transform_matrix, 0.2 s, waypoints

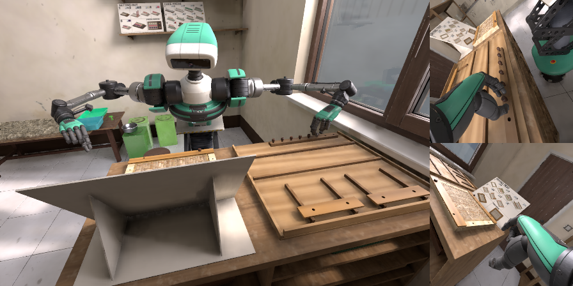R 419 -434 113, 36 32 -88, 66 58 48, 50, tips 15 2 124, 15 91 125, 6 44 74, -9 40 66, -21 40 59. L 318 565 46, 0 0 -100, -34 94 0, 24, tips 14 -28 124, 23 -66 126, 6 -66 125, -10 -40 66, -22 -39 59. Base. Camera 1102 19 476, -87 5 -49, 9 100 -4
right matrix: -0.662 0.657 0.362 0.419 0.750 0.580 0.319 -0.434 0.000 0.482 -0.876 0.113; gripper: 0.050; thumb: 0.015 0.002 0.124; index: 0.015 0.091 0.125; middle: 0.006 0.044 0.074; ring: -0.009 0.040 0.066; little: -0.021 0.040 0.059
left matrix: -0.939 -0.343 -0.004 0.318 -0.343 0.939 0.001 0.565 0.003 0.002 -1.000 0.046; gripper: 0.024; thumb: 0.014 -0.028 0.124; index: 0.023 -0.066 0.126; middle: 0.006 -0.066 0.125; ring: -0.010 -0.040 0.066; little: -0.022 -0.039 0.059
base: 0.000 0.000 0.000

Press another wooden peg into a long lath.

right matrix: -0.662 0.657 0.362 0.419 0.750 0.580 0.319 -0.434 0.000 0.483 -0.876 0.113; thumb: 0.016 0.003 0.124; middle: 0.006 0.044 0.075
left matrix: -0.939 -0.343 0.005 0.319 -0.343 0.939 -0.002 0.565 -0.004 -0.004 -1.000 0.044; gripper: 0.023; thumb: 0.015 -0.028 0.124; middle: 0.006 -0.067 0.125; little: -0.021 -0.039 0.059
base: 0.000 -0.001 0.000
